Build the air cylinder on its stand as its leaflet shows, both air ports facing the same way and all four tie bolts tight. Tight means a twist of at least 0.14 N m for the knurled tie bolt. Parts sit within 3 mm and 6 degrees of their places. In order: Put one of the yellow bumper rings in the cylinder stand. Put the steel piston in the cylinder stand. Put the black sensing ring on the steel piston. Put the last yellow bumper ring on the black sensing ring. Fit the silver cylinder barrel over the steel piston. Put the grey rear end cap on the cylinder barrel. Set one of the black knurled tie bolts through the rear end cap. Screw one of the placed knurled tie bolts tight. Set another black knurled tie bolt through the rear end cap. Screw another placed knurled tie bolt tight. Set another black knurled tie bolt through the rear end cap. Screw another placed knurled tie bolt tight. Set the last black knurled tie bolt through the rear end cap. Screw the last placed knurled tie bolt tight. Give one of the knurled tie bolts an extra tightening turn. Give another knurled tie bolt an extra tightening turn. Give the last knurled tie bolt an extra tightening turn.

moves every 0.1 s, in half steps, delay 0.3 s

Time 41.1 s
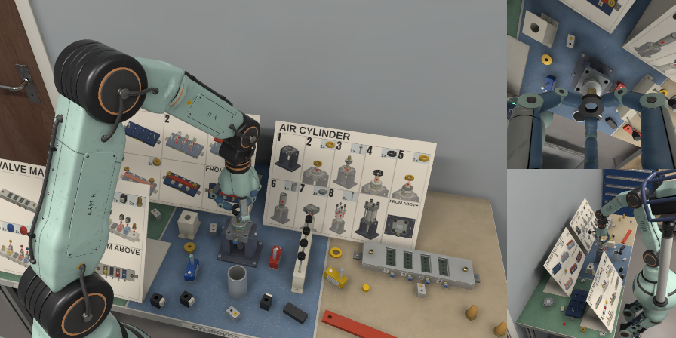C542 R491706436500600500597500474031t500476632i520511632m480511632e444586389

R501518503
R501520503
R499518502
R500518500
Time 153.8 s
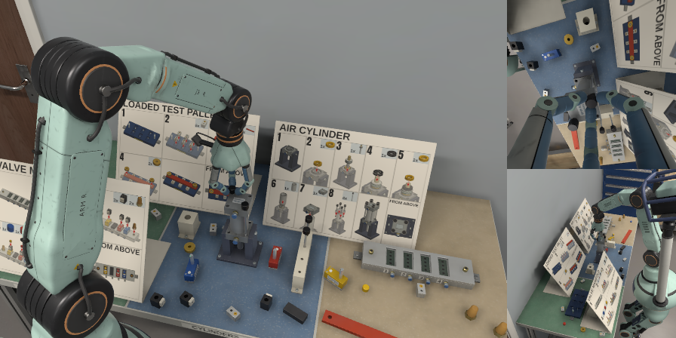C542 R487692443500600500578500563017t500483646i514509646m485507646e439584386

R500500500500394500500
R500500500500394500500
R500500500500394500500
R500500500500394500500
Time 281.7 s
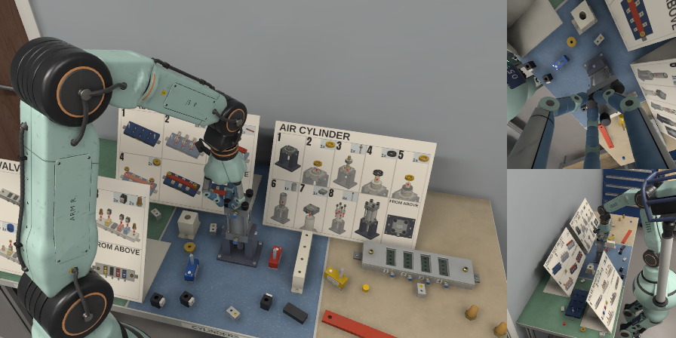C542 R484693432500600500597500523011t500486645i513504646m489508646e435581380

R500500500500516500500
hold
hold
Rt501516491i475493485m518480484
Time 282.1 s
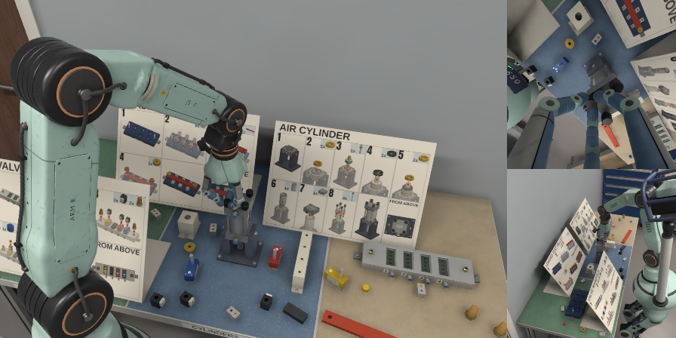C542 R484693432500600500599500515011t500486645i513505646m489508646e435581380

R500494500500500500500t500506497i491499496m506493496
R500474500t500499500i501501500m499500500
R499450497500504500500m499500500
R491436486500514500500t500498500i503501500m498501500
R480438475500526500500t500487501i512507501m488507501
R472444466498532499500t500475501i521514501m478512501
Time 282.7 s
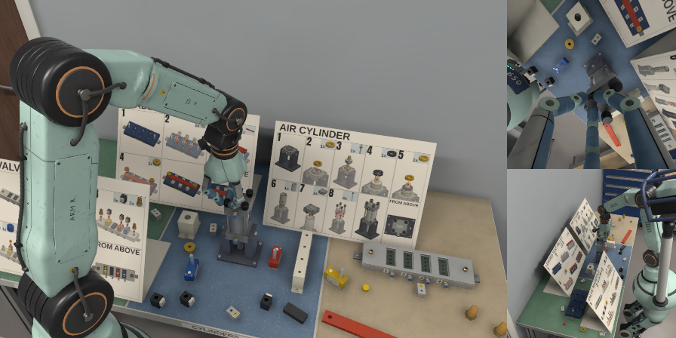C542 R484691432500600500599500514013t500485646i513506646m488509647e434580379

R467448457498534499500t500476501i521514501m477512500
R465450452499536502500t500484500
R464452450499536502500t500493500i508505500
R463456452497536501500m497501500
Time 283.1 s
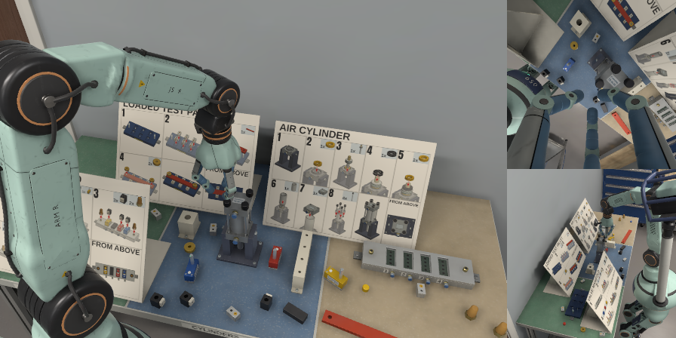C542 R480677427500600500600500498034t500474646i522511646m479514647e426577370

R464458454498534499500
R470468461500528500500
R479476471499520502500
R489488485497510501500
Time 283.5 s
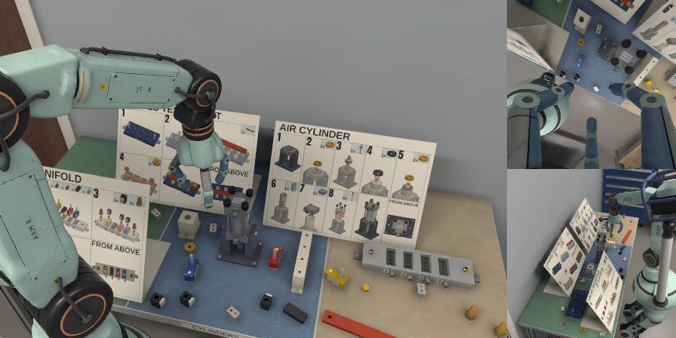C542 R473666416500600500596500470069t500457647i537521647m463522647e414576358

hold
hold
hold
hold
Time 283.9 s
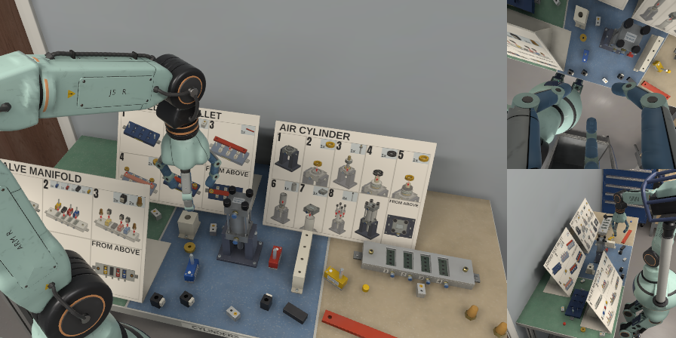C542 R468661410500600500590500456069t500457647i537521647m463521647e407576351

hold
hold
hold
hold
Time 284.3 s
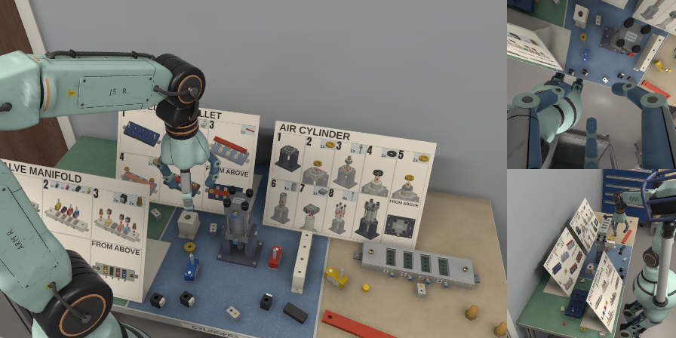C542 R468661410500600500590500456069t500457647i537521647m463521647e407576351

hold
hold
hold
hold
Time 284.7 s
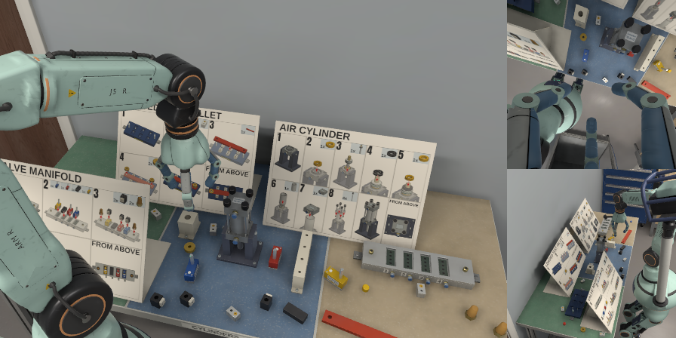C542 R468661410500600500590500456069t500457647i537521647m463521647e407576351

hold
hold
hold
hold
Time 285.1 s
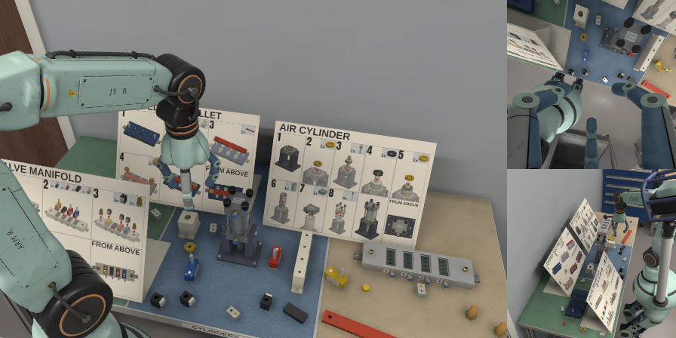C542 R468661410500600500590500456069t500457647i537521647m463521647e407576351

done
